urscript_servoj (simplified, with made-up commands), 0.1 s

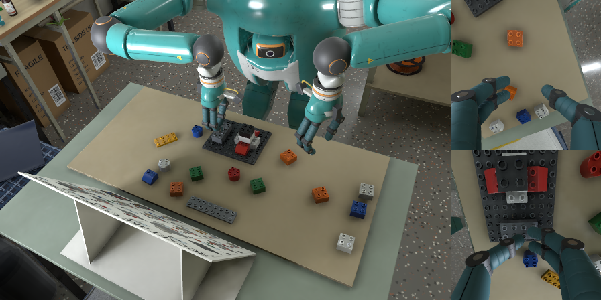R joints 107 49 -67 117 92 -94 95, 411 -49 71, 0 0 -100, 100 -6 0, 4, tips 0 -11 145, 12 10 146, -12 11 146. L joints 126 84 -89 120 107 -83 27, 441 229 127, 0 0 -100, -82 57 0, 44, tips 0 31 146, 12 -30 147, -12 -30 147. Torso joints 383. Base. Camera 1056 305 784, -59 -31 -75, -38 92 -8
right: servoj([1.8755, 0.8567, -1.1777, 2.0450, 1.6010, -1.6391, 1.6623])
right: rq_move(246)
right: set_thumb([0.000, -0.011, 0.145])
right: set_index([0.012, 0.010, 0.146])
right: set_middle([-0.012, 0.011, 0.146])
left: servoj([2.2006, 1.4612, -1.5548, 2.0935, 1.8594, -1.4552, 0.4692])
left: rq_move(167)
left: set_thumb([0.000, 0.031, 0.146])
left: set_index([0.012, -0.030, 0.147])
left: set_middle([-0.012, -0.030, 0.147])
set_torso([0.383])
set_base([0.000, 0.000, 0.0000])

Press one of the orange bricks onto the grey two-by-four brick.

right: servoj([1.8768, 0.8577, -1.1726, 1.9262, 1.5962, -1.6470, 1.4629])
right: rq_move(224)
right: set_thumb([0.000, -0.017, 0.145])
right: set_index([0.012, 0.016, 0.146])
right: set_middle([-0.012, 0.015, 0.146])
left: servoj([2.1997, 1.4607, -1.5551, 2.0931, 1.8591, -1.4546, 0.4690])
left: rq_move(166)
